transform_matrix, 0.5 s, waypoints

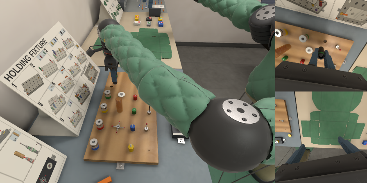R 527 -612 273, 0 0 -100, 0 -100 0, 110. L 764 -263 65, 0 0 -100, -26 -97 0, 19. Base. Camera 799 336 516, -17 -72 -67, -97 22 1
right matrix: 1.000 0.000 -0.002 0.527 0.000 -1.000 0.002 -0.612 -0.002 -0.002 -1.000 0.273; gripper: 0.110
left matrix: 0.966 -0.258 0.003 0.764 -0.258 -0.966 -0.001 -0.263 0.003 0.000 -1.000 0.065; gripper: 0.019
base: 0.000 0.000 0.000

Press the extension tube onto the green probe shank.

right matrix: 1.000 0.000 -0.003 0.528 0.000 -1.000 0.003 -0.612 -0.003 -0.003 -1.000 0.274
left matrix: 0.964 -0.266 -0.003 0.630 -0.266 -0.964 0.002 -0.135 -0.004 -0.001 -1.000 0.091; gripper: 0.000
base: 0.000 0.000 -0.001
